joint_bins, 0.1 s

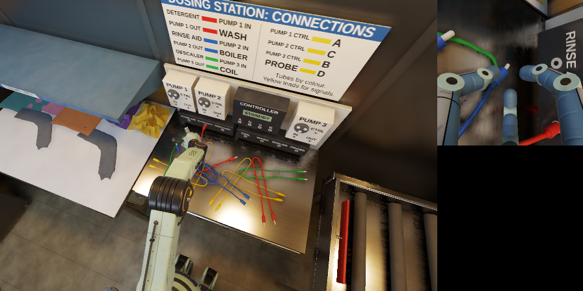R joints -12 44 86 98 26 -63, 680 259 945, 55 57 -61, 83 -38 40, 28, tips 0 -22 147, 19 11 147, -19 11 147. Torso joints 280. Base. Camera 199 -141 1909, 44 20 -88, 38 -93 -2

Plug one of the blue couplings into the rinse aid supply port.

128 129 128 130 128 126 50 128 128 128 128 128 128 128 128 128 128 128 128 128
